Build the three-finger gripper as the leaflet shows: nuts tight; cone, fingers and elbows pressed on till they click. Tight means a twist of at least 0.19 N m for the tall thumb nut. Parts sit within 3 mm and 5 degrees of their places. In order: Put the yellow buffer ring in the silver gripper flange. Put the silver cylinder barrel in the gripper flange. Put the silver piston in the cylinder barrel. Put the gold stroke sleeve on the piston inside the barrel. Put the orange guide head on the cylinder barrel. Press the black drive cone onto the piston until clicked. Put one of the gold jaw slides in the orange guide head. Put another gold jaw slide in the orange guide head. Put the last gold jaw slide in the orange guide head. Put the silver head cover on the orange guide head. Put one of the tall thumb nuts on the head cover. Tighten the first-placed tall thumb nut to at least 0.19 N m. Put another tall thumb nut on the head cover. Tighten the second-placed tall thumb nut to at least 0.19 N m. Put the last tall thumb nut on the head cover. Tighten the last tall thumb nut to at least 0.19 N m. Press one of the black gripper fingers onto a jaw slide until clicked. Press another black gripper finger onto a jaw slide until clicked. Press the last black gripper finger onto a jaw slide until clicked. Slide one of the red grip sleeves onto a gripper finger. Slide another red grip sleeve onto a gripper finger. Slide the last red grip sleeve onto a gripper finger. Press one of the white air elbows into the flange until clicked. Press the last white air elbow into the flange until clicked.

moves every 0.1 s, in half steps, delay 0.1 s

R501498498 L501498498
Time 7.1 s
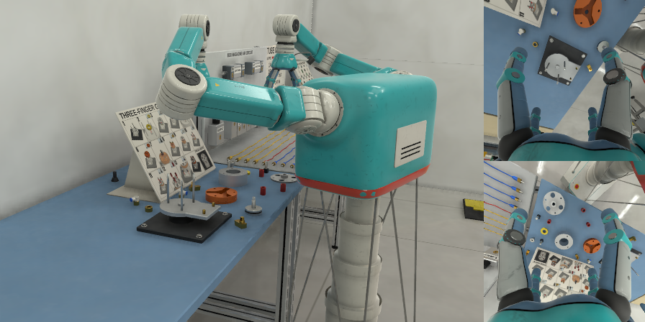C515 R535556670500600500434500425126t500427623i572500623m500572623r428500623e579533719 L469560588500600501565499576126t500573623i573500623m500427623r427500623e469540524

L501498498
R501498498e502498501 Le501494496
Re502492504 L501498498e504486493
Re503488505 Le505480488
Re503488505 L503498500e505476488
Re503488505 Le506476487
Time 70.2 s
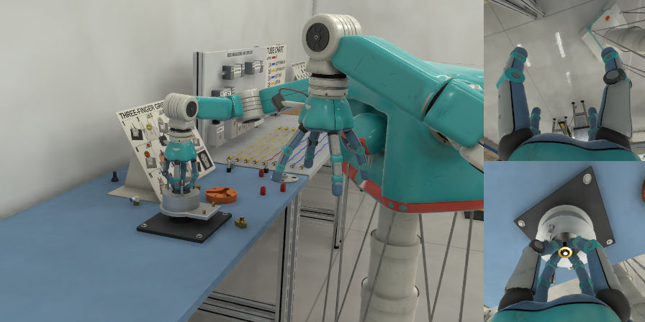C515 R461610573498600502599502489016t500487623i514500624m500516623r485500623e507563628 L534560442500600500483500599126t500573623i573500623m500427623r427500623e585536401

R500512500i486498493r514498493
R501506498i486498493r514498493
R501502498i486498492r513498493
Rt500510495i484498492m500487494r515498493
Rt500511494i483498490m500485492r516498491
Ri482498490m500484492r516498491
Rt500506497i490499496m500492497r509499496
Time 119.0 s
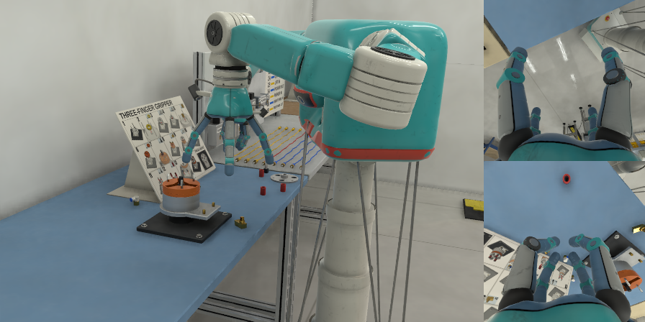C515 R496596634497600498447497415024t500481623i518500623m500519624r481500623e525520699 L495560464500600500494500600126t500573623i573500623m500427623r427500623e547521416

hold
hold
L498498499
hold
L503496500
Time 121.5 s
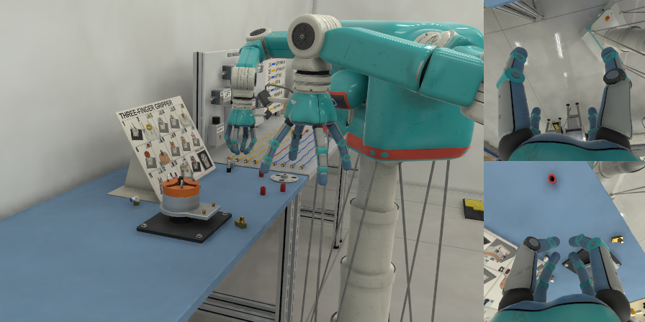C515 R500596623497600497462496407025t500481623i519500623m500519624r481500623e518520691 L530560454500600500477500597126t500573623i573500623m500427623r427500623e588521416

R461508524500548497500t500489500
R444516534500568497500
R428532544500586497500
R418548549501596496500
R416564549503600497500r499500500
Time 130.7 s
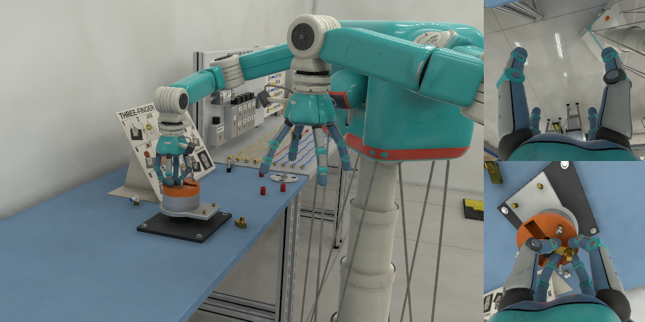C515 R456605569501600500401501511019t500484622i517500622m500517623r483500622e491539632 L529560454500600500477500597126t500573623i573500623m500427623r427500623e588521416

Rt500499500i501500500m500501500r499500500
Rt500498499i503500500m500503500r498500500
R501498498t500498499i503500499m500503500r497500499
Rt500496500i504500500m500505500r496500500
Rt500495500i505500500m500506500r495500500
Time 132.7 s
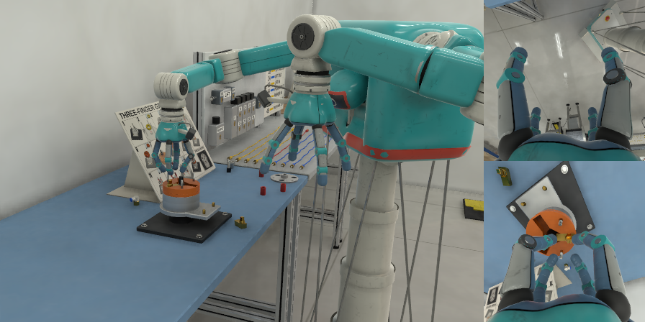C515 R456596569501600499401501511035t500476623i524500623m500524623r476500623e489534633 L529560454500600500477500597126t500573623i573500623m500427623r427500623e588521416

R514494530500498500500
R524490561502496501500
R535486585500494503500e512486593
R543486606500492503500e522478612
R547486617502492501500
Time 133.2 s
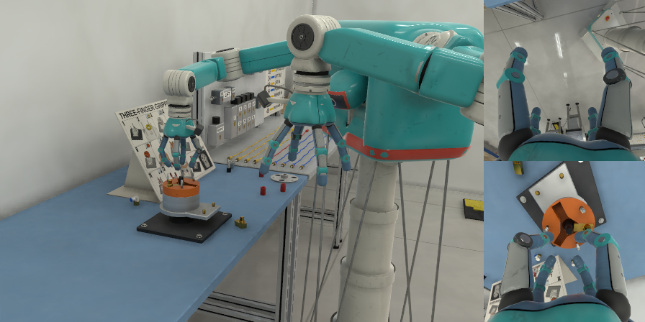C515 R462594583499600500400499507046t500470623i530500623m500530623r470500623e492532652 L529560454500600500477500597126t500573623i573500623m500427623r427500623e588521416

R546490624500490500500
R543494624500486500500
R541500627500484500500
R536504626497482500500
R535506628497482500500
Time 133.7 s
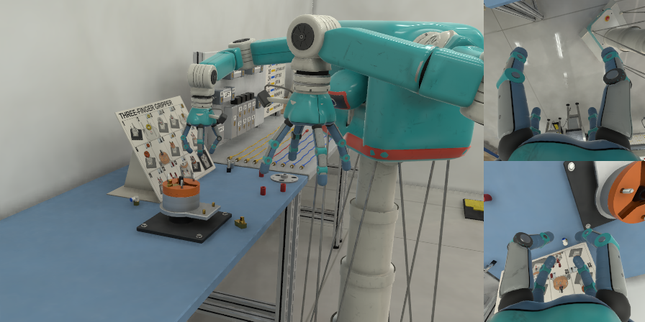C515 R474593617498600499400498495047t500470623i530500623m500530623r470500623e509525683 L529560454500600500477500597126t500573623i573500623m500427623r427500623e588521416

R533506627497482500500
R533506627499482502500
R535508628499482502500
R535508628497480500500
R533508627497480500500
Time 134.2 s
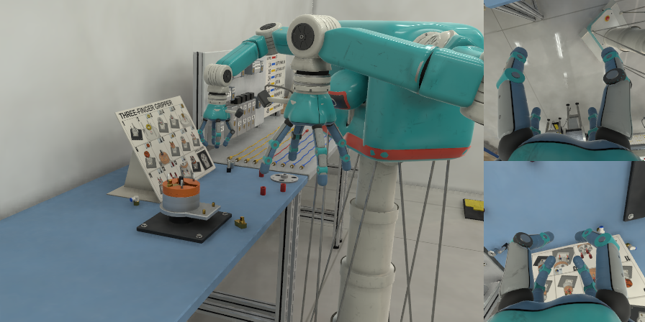C515 R482596648497600497402497480047t500470623i530500623m500530623r470500623e528513698 L529560454500600500477500597126t500573623i573500623m500427623r427500623e588521416

R533508627499482502500
R533508627497482503500
R532510628497482503500
R529512628499484502500
R516518628497488500500
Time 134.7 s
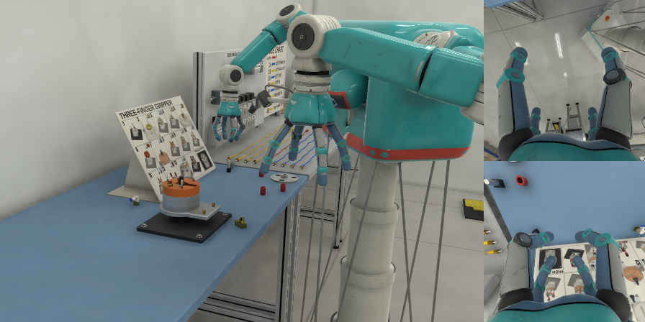C515 R491599686496600494407494462047t500470623i530500623m500530623r470500623e546498703 L529560454500600500477500597126t500573623i573500623m500427623r427500623e588521416

R504526627
R489534623499498502500
R476540614499498502500
R450546589e453580496
R424552561
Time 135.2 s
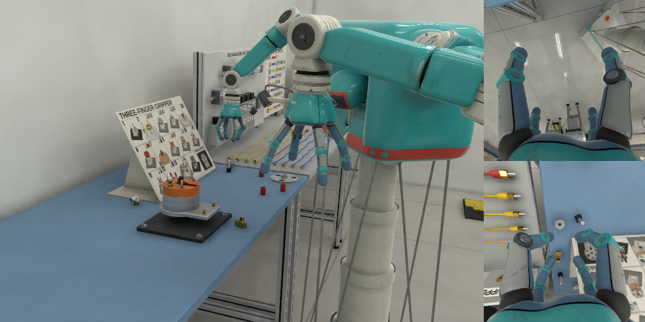C515 R490607716496600492409493459047t500470623i530500623m500530623r470500623e544505704 L529560454500600500477500597126t500573623i573500623m500427623r427500623e588521416

R416554536
R425556520
R442546506502500501500
R463534500
R480516501
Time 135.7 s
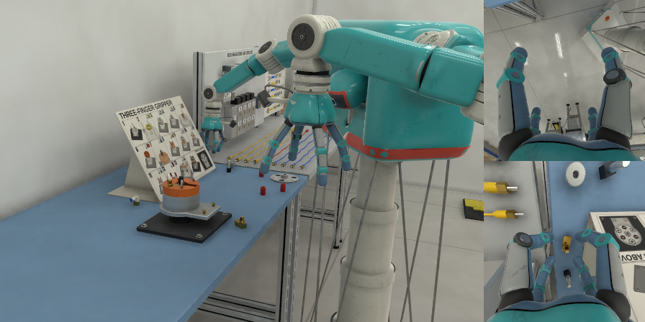C515 R472621725496600492409493458047t500470623i530500623m500530623r470500623e527532696 L529560454500600500477500597126t500573623i573500623m500427623r427500623e588521416

R492504501
hold
hold
R502498501
R501506498
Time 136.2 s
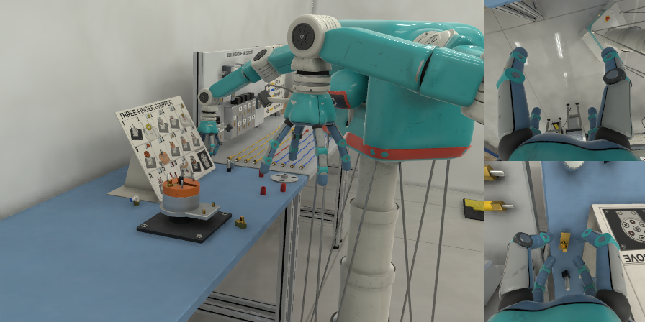C515 R469624725496600492409493458047t500470623i530500623m500530623r470500623e524537693 L529560454500600500477500597126t500573623i573500623m500427623r427500623e588521416

R500516497
R500524497
R501528496
R500524494
R500514497
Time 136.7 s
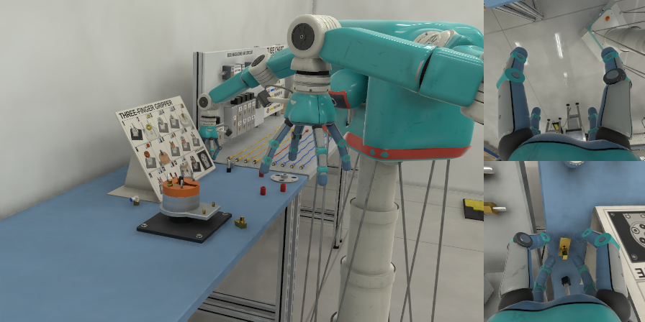C515 R469630724496600492409493458047t500470623i530500623m500530623r470500623e521544688 L529560454500600500477500597126t500573623i573500623m500427623r427500623e588521416

R500504500502500501500
hold
hold
hold
Rt500504500i496500500m500495500r505500500
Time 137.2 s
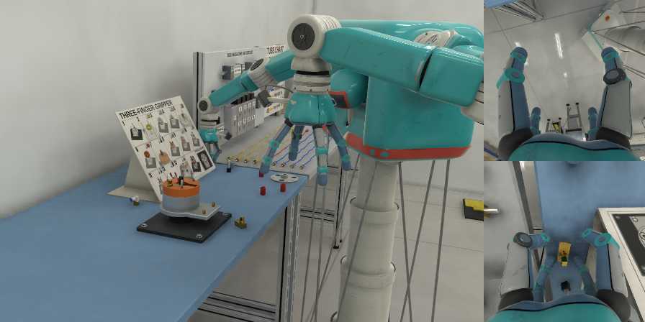C515 R469631724495600493409493458047t500470623i530500623m500530623r470500623e521544688 L529560454500600500477500597126t500573623i573500623m500427623r427500623e588521416

hold
Rt500504500m500495500r505500500
Rt500504501i496500501m500495500r505500500
Rt500504501i496500501m500495500r505500500
Rt500505500i496500500m500495500r506500500
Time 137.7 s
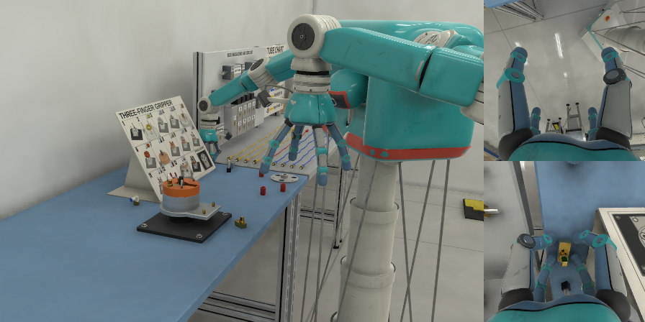C515 R469631724496600493409493458036t500475623i526500623m500524623r475500623e521544688 L529560454500600500477500597126t500573623i573500623m500427623r427500623e588521416

Rt500506500i494500500m500495500r506500500
Rt500506500i494500500m500495500r506500500
Rt500505500i494500500m500495500r501500500
Ri499500499m500500499
R500494500t500506497i490500496m500490496r511500495
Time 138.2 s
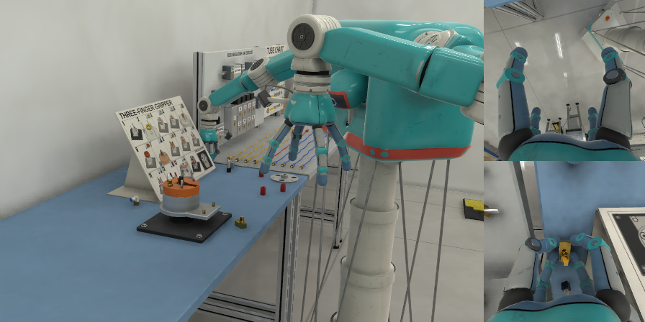C515 R469631724495600493409493458024t500482624i521500624m500519624r481500624e521544688 L529560454500600500477500597126t500573623i573500623m500427623r427500623e588521416

R500488500t500512493i482500490m500482490r520500489
R500480500t500516491i476500487m500476487r525500486
R503472500r523500487
R502466501i479500488
R500468500m500478488
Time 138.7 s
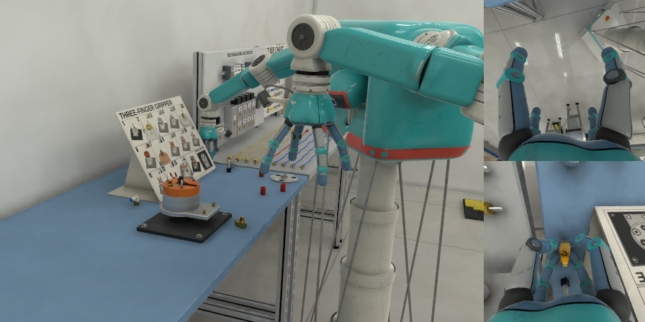C515 R469628724496600493409493458019t500484623i518500622m500517623r483500623e523540691 L529560454500600500477500597126t500573623i573500623m500427623r427500623e588521416

R500476500i479500489
R500486500
hold
hold
hold
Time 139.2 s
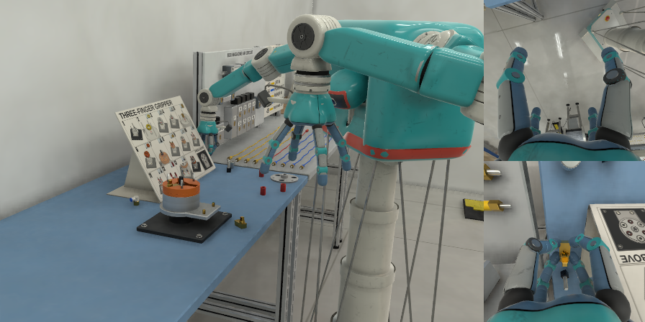C515 R468624724496600493409493458019t500484623i518500622m500517623r483500623e524536693 L529560454500600500477500597126t500573623i573500623m500427623r427500623e588521416

R509486502
R520470504
R541450504e538426538
R563438494501500498500
R582432478
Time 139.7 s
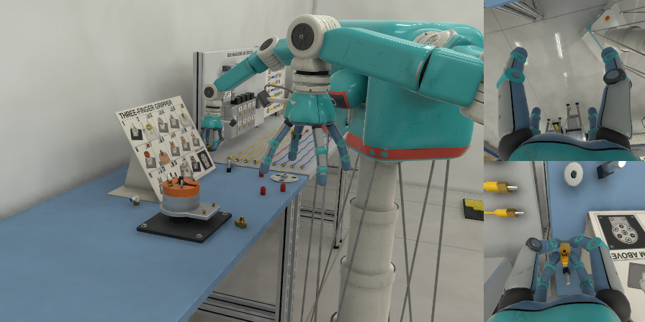C515 R474617725495600493409493458019t500484623i518500622m500517623r483500623e529528698 L529560455500600500477500597126t500573623i573500623m500427623r427500623e588521416

R591434462501496498500
R566440438503478500500
R532448414502458501500
R501456392503440503500
R485462379504426501500
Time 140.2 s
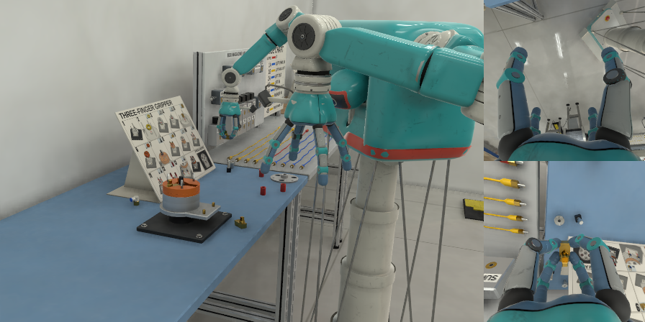C515 R489601706496600496424494435019t500484623i518500622m500517623r483500623e545500703 L529560454500600500477500597126t500573623i573500623m500427623r427500623e588521416

R481468375504422501500
R481472372503420503500
R481476372503420503500
R479480371504420501500
R478482373504422501500
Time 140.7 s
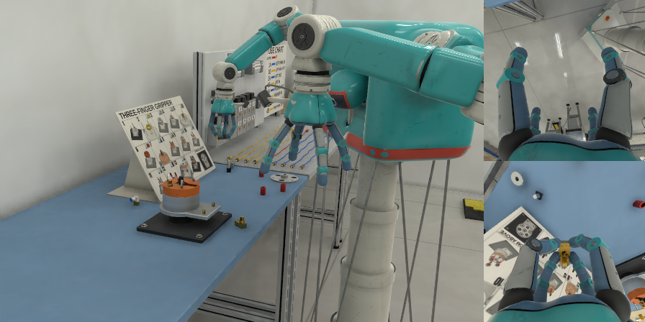C515 R485596675497600498481498402019t500484623i518500622m500517623r484500623e541501702 L529560454500600500477500597126t500573623i573500623m500427623r427500623e588521416

R479484371503422500500
R481484372503422500500i480501489m499478487r522501488e428544470
R481486372503420500500
R481488372503420500500
R482492371503420500500
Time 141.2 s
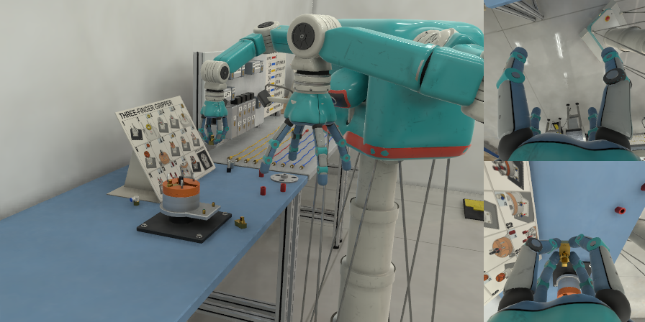C515 R479593640499600501552501415019t500484623i518500622m500517623r484500623e523514695 L529560454500600500477500597126t500573623i573500623m500427623r427500623e588521416

R481492372503422500500
R479492371503420497500
R479494371503420497500
R482496371503422497500
R484500372503422497500
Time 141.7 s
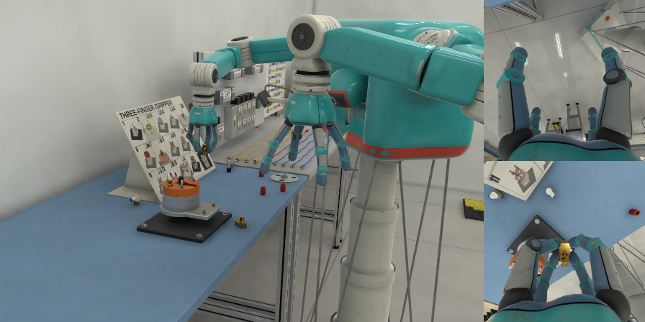C515 R473592605500600503596501473019t500484623i518500622m500517623r484500623e501526673 L529560454500600500477500597126t500573623i573500623m500427623r427500623e588521416

R482502374503420497500
R483508385501428498500
R486512400500438497500
R490512428500454497500
R495506456500472500500
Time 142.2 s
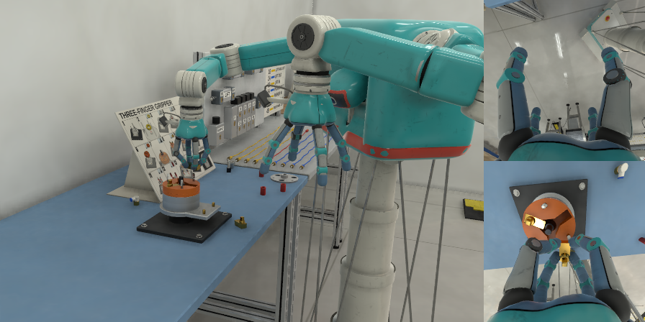C515 R468595574501600506592497539019t500484623i518500622m500517623r484500623e489531638 L529560454500600500477500597126t500573623i573500623m500427623r427500623e588521416

R499502480500486500500
hold
Rt500515491i480501490m499478487r522501488
R502496501i480501490m499478487r522501488
Ri480501490m499478487r522501488
R500498500501502498500i480501490m499478487r521501488
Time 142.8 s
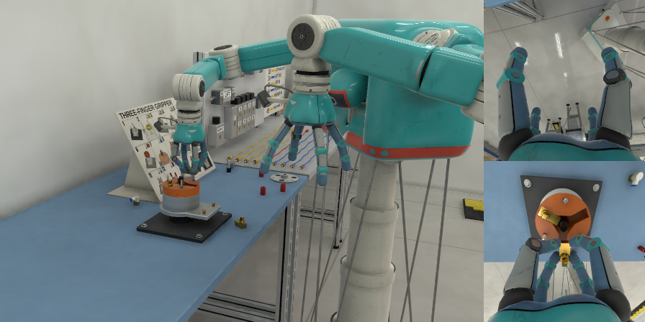C515 R467596571501600506589497545019t500485622i518500622m500517623r484500623e489531636 L529560454500600500477500597126t500573623i573500623m500427623r427500623e588521416

R498502499504502498500i480501490m499478487r521501488
R500512497507502498500i480501490m499478487r521501488
R501520498508500497500i480501490m499478487r522501488
R500522500508500497500i480501490m499478487r522501488
R499520502508500497500i480501490m499478487r521501488
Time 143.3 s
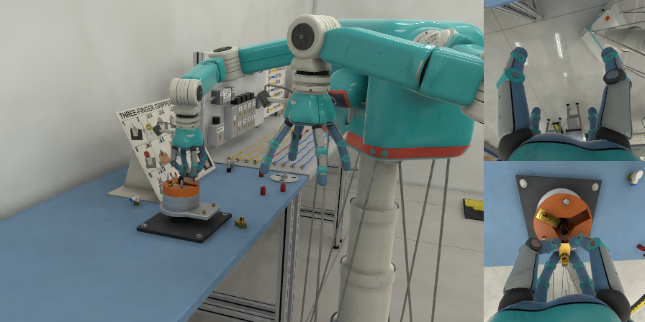C515 R467600571503599511590492543019t500485622i518500623m500517623r484500623e489534631 L529560454500600500477500597126t500573623i573500623m500427623r427500623e588521416

R499516502i480501490m499478487r521501488
R502510501i480501490m498478487r522501488
R503506500i480501490m498478487r522501488
R501502498i480501490m498478487r522501488
R500498497i480502490m498478487r521502488
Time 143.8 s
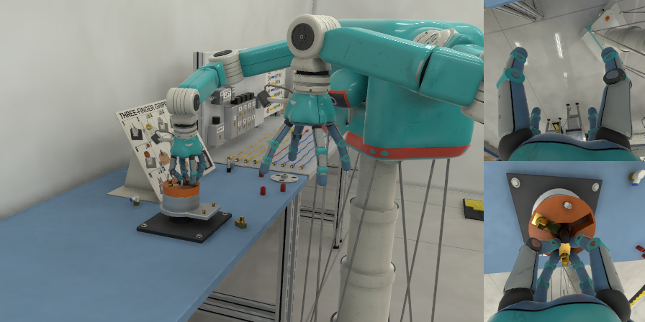C515 R466604571504599514590490543019t500485622i518500623m500517623r484500623e490535629 L529560454500600500477500597126t500573623i573500623m500427623r427500623e588521416

R498498496496500502500i480502490m498478487r521502488e496494502
R500498500488500505500i480502490m498477487r521502488
R502498501479500509500t500511494i481500489m500478488r522500487
R502500501483500507500
R502500501
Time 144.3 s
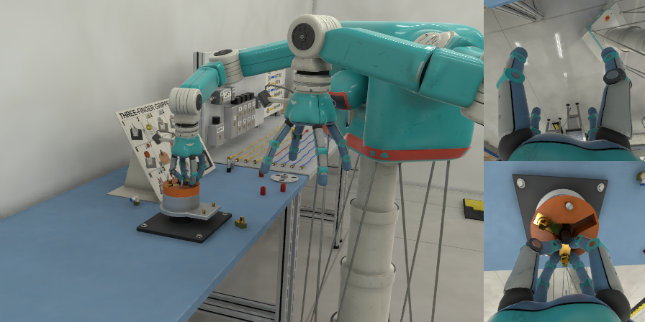C515 R466604571501600506590496544017t500487621i516500622m500517623r484500623e490535634 L529560454500600500477500597126t500573623i573500623m500427623r427500623e588522416

hold
hold
hold
Rt500511494i483500491m500482491r517500491
Rt500505498i493500497m500493497r507500497
